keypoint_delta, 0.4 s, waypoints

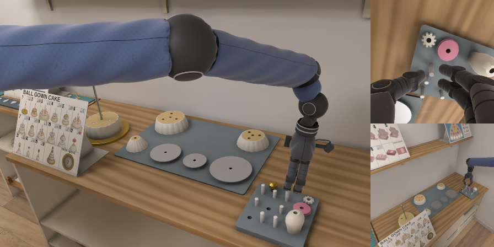R 267 693 815, -16 99 -2, -28 -7 -96, 22, tips 0 -23 177, 15 21 178, -15 22 178. Base. Camera 788, -5 49 87, 100 10 0

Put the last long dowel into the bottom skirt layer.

R495528501500501495503501504t500500500i500500500m500500500 B500500500
